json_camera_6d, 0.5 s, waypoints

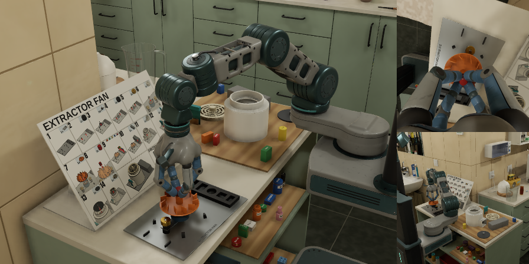R -47 140 1203, 1 88 47, -47 -41 78, 10, tips 0 -14 156, 15 0 156, 0 15 156, -14 0 156. Base. Camera 797, -1 -88 -47
{"arm": {"position": [-0.047, 0.140, 1.203], "rotation": [-0.882, 0.232, -0.410, -0.470, -0.410, 0.781], "gripper": 0.010, "thumb": [0.000, -0.014, 0.156], "index": [0.015, 0.000, 0.156], "middle": [0.000, 0.015, 0.156], "ring": [-0.014, 0.000, 0.156]}, "base": [0.000, 0.000, 0.000]}

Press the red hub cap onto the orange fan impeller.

{"arm": {"position": [-0.045, 0.140, 1.204], "rotation": [-0.883, 0.235, -0.407, -0.470, -0.411, 0.781], "gripper": 0.000, "thumb": [0.000, -0.001, 0.149], "index": [-0.010, -0.003, 0.140], "middle": [0.001, -0.007, 0.142], "ring": [0.011, -0.003, 0.141]}, "base": [0.000, 0.000, 0.000]}
